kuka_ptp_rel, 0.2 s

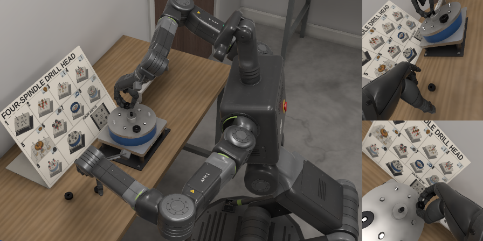R joints 121 16 -93 110 -107 91 -80, 472 14 131, 0 1 -100, 99 -12 0, 17, tips 15 31 124, 24 62 125, 4 62 125, -10 43 56, -22 42 51. L joints 115 74 -102 103 115 -60 -35, 484 313 67, 0 0 -100, -53 85 0, 72, tips 15 12 123, 15 -106 124, 6 -44 74, -10 -40 66, -21 -39 60. Torso joints 179. Camera -45 1357 1391, 17 -71 -68, -97 -23 0

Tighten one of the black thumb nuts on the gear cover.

R: PTP_REL {A1 -0.03, A2 -0.44, A3 -0.09, A4 -0.41, A5 0.12, A6 0.54, A7 0.94}
R: GRIP(2.0)
L: GRIP(71.9)
